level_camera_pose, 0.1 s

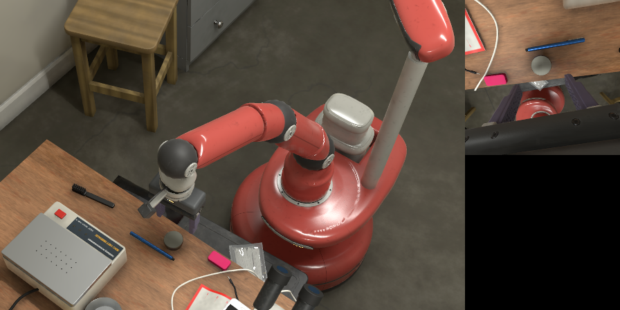R -46 1328 756, -1 100 -2, -87 0 49, 71. Camera 1413, 5 82 57, 100 -6 0
R489832439499600498413500549071

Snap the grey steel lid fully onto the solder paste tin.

R489831439499600498413500549075
